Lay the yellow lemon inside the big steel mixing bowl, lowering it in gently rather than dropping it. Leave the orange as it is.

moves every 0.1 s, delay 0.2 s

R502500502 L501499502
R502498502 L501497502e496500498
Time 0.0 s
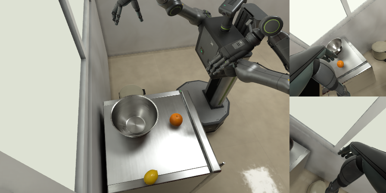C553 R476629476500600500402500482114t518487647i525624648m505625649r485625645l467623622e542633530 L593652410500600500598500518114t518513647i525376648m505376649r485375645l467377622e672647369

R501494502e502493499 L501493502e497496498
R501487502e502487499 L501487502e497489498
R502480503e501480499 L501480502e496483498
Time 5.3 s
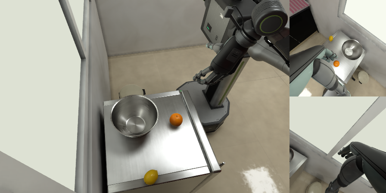C553 R476579476500600500402500482114t518487647i525624648m505625649r485625645l467623622e541584530 L553619377472569566529440575114t518513647i525376648m505375649r485375645l467377622e646614356

L489561449517459486500e486538491
L494563451516461486500
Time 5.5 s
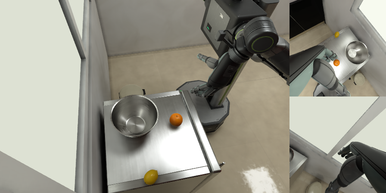C553 R476579476500600500402500482114t518487647i525624648m505625649r485625645l467623622e541584530 L549625371464565567513432572114t518513647i525376648m505375649r485375645l467377622e644619354

L499563454514462485500
L504562457513464485500
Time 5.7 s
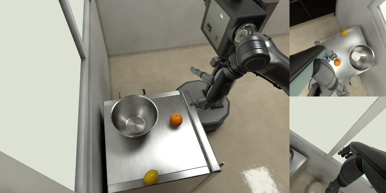C553 R476579476500600500402500482114t518487647i525624648m505625649r485625645l467623622e541584530 L545636360452560564487423562114t518513647i525376648m505375649r485375645l467377622e642624353

L507560462511467486500
L510557466510469486500
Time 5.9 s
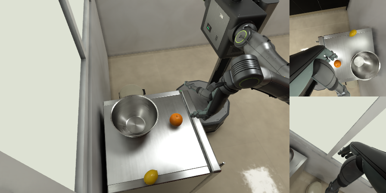C553 R476579476500600500402500482114t518487647i525624648m505625649r485625645l467623622e541583530 L544644354446559560474420554114t518513647i525376648m505375649r485375645l467377622e642629352

L512552471508472487500
L514546475507475488500
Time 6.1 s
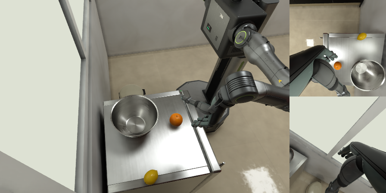C553 R476579476500600500402500482114t518487647i525624648m505625649r485625645l467623622e541583530 L544656345438559552454419538114t518513647i525376648m505375649r485375645l467377622e641634351

L514540479506479490500
L513533484505483492500
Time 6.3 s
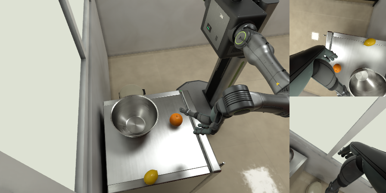C553 R476579476500600500402500482114t518487647i525624648m505625649r485625645l467623622e541583530 L545665340435561545443421525114t518513647i525376648m505375649r485375645l467377622e641638351

L511526488503487493500
L508517492502491495500
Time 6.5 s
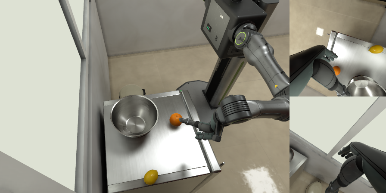C553 R476579476500600500402500482114t518487647i525624648m505625649r485625645l467623622e541583530 L547672335433563539436424514114t518513647i525376648m505375649r485375645l467377622e641641350

L506510496501494497500
hold
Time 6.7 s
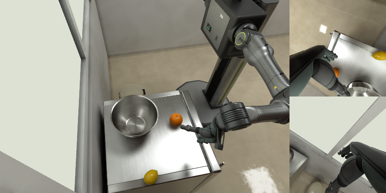C553 R476579476500600500402500482114t518487647i525624648m505625649r485625645l467623622e541583530 L549677333433565535433426507114t518513647i525376648m505375649r485375645l467377622e641643350

hold
hold
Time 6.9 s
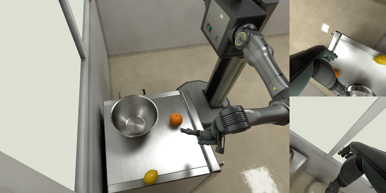C553 R476579476500600500402500482114t518487647i525624648m505625649r485625645l467623622e541583530 L549679331433566533431428504114t518513647i525376648m505375649r485375645l467377622e641645350

hold
hold
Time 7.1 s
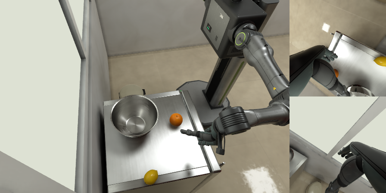C553 R476579476500600500402500482114t518487647i525624648m505625649r485625645l467623622e541583530 L550680331433567532430428503114t518513647i525376648m505375649r485375645l467377622e641645350

hold
L502498502
L503497503
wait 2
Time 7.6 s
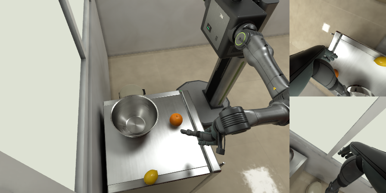C553 R476579476500600500402500482114t518487647i525624648m505625649r485625645l467623622e541583530 L550680331433567532430428503114t518513647i525376648m505375649r485375645l467377622e641645350

hold
hold
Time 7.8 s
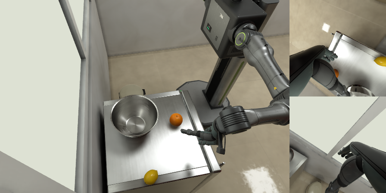C553 R476579476500600500402500482114t518487647i525624648m505625649r485625645l467623622e541583530 L550680331433567532430428503114t518513647i525376648m505375649r485375645l467377622e642644350

L497500496501493501500t500498501i500502501m500502500r500502500l500501501
L491501490501486502500t500495501i500505501m500506500r500505500l500504502
L487501485502480502500t500492501i500508501m500509500r500508500l500506503
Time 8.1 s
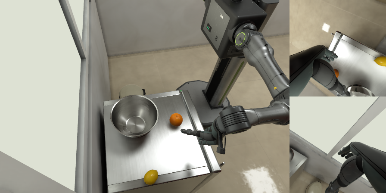C553 R476579476500600500402500482114t518487647i525624648m505625649r485625645l467623622e541583530 L550680331433567532430428503114t518513647i525376648m505375649r485375645l467377622e642644350

L486500482503477503500t500490500i500509500m500510500r500510500l500507503
L486500481504476503500t500490500i500510500m500505500r500511500
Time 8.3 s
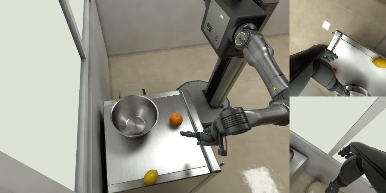C553 R476579476500600500402500482114t518487647i525624648m505625649r485625645l467623622e541583530 L548680329429566527431428496111t518509648i525380650m505380649r485379645l467380624e641645350

L485501481504475503500t500493501i500502500r500505500l500504502
L486502481505475503500t500499500i500499500m500501500r500501500l500504502
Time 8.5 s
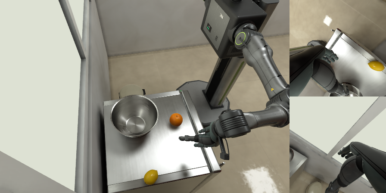C553 R476579476500600500402500482114t518487647i525624648m505625649r485625645l467623622e541583530 L545680326426564519433427486097t518502648i525387650m505386649r485386645l467385626e639647350

L486503482505476503500t500499500i500501500m500505500r500501500
L486504483506476503500t500493500i500504500m500502500
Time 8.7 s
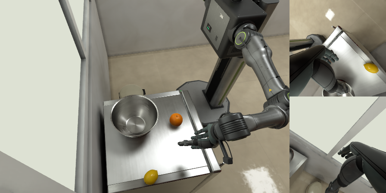C553 R476579476500600500402500482114t518487647i525624648m505625649r485625645l467623622e541583530 L543680322423563510437426476092t518498649i525389650m505387649r485389645l467386627e637648350

L487504484506476503500t500481500i500510501m500504500
L487504485506476503500t500501500i500500499m500501500
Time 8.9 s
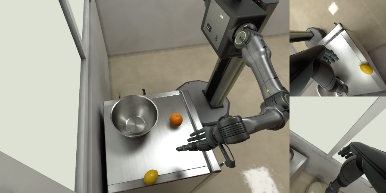C553 R476579476500600500402500482114t518487647i525624648m505625649r485625645l467623622e541583530 L541681319421562504441426468092t518498648i525389650m505388649r485389645l467389628e635650350

L488504485507476503500i500498499
L488504486507476503500
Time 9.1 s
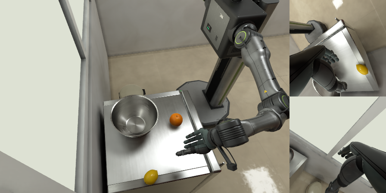C553 R476579476500600500402500482114t518487647i525624648m505625649r485625645l467623622e541583530 L538682315421560494448427455075t518486649i525395650m505391649r485390645l467389628e633652350

L488504486508476503500
L488505487508476502500
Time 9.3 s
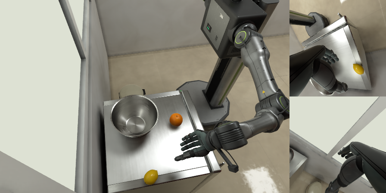C553 R476579476500600500402500482114t518487647i525624648m505625649r485625645l467623622e541583530 L536683312421560485456428446086t518495649i525392649m505391649r485390645l467389628e631654350

L488505488509476502500
L488507489509477502500
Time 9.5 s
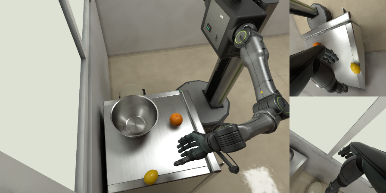C553 R476579476500600500402500482114t518487647i525624648m505625649r485625645l467623622e541583530 L534684309423559478465430438088t518497648i525391649m505391649r485390645l467389628e630655351

L488507489509477502500
L488507490510477502500
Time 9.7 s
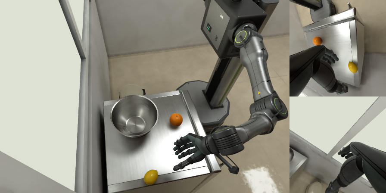C553 R476579476500600500402500482114t518487647i525624648m505625649r485625645l467623622e541583530 L532685307425560473471433432088t518497648i525391649m505391649r485390645l467389628e627657351

L487507491510477502500l501500500
L487507492511478502500
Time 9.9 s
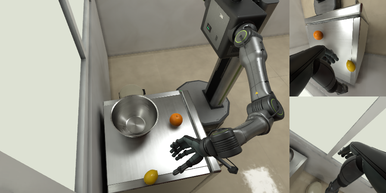C553 R476579476500600500402500482114t518487647i525624648m505625649r485625645l467623622e541583530 L530686304429561465484437424088t518497648i525391649m505391649r485390645l467389628e625658352

L487508494511478502500
L487508494511478502500
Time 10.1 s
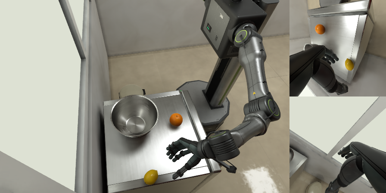C553 R476579476500600500402500482114t518487647i525624648m505625649r485625645l467623622e541583530 L528688302433563460494442419088t518497648i525391649m505391649r485390645l467389628e622659352

L487508496511478502500
L487508497512478502500
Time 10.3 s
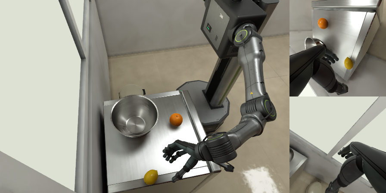C553 R476579476500600500402500482114t518487647i525624648m505625649r485625645l467623622e541583530 L525689301438565456505447415088t518497648i525391649m505391649r485390645l467389628e619661353

L487508498512478502500
L486509499512479501500
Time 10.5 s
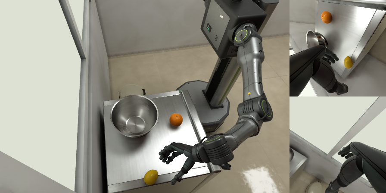C553 R476579476500600500402500482114t518487647i525624648m505625649r485625645l467623622e541584530 L523691300443567453516453413088t518497648i525391649m505391649r485390645l467389628e616662353

L485509500512479501500
L484509502513479501500
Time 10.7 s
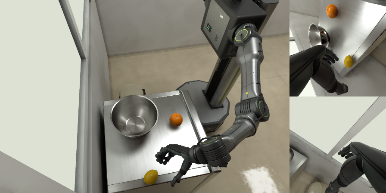C553 R476579476500600500402500482114t518487647i525624648m505625649r485625645l467623622e541584530 L522692299447570452524458413088t518497648i525391649m505391649r485390645l467389628e614663354

L484509503513479501500
L484509503514479501500
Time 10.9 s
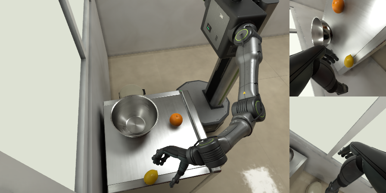C553 R476579476500600500402500482114t518487647i525624648m505625649r485625645l467623622e541584530 L519695299454574451537465414088t518497648i525391649m505391649r485390645l467389628e611664355

L484509504514479501500
L483508505514479502500
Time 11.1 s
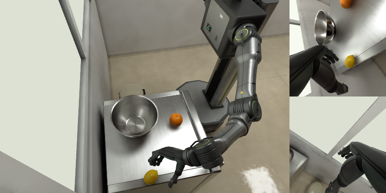C553 R476579476500600500402500482114t518487647i525624648m505625649r485625645l467623622e541584530 L516697299459577451547472416088t518497648i525391649m505391649r485390645l467389628e608664356

L482509507514480501500
L482509508514480501500
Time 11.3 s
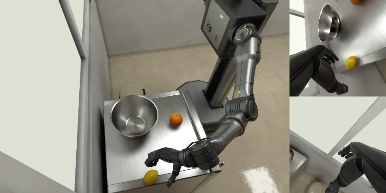C553 R476579476500600500402500482114t518487647i525624648m505625649r485625645l467623622e541584530 L514699299464581453557479420088t518497648i525391649m505391649r485390645l467389628e605665357

L482508509514480501500
L484507509513482501500
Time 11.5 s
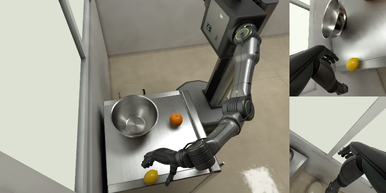C553 R476579476500600500402500482114t518487647i525624648m505625649r485625645l467623622e541584530 L512700300468583455564484424088t518497648i525391649m505391649r485390645l467389628e602665358

L486505508511485501500
L491503507507490501500
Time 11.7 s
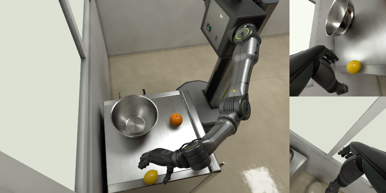C553 R476579476500600500402500482114t518487647i525624648m505625649r485625645l467623622e541584530 L508702301474588460573491433088t518497648i525391649m505391649r485390645l467389628e598666359

hold
hold
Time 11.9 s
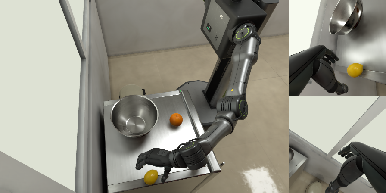C553 R476579476500600500402500482114t518487647i525624648m505625649r485625645l467623622e541584530 L506704302476590463579496439088t518497648i525391649m505391649r485390645l467389628e596666360

hold
hold
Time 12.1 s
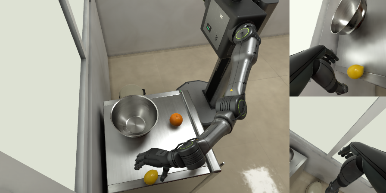C553 R476579476500600500402500482114t518487647i525624648m505625649r485625645l467623622e541584530 L505704303477591464580497441088t518497648i525391649m505391649r485390645l467389628e595667361

hold
L502510502
L503522502500500499500
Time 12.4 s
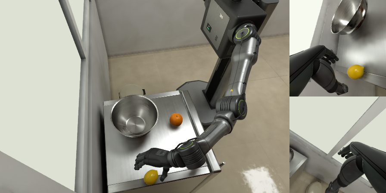C553 R476579476500600500402500482114t518487647i525624648m505625649r485625645l467623622e541583530 L505704303477591464581497441088t518497648i525391649m505391649r485390645l467389628e595667361

L503534503
L503540503
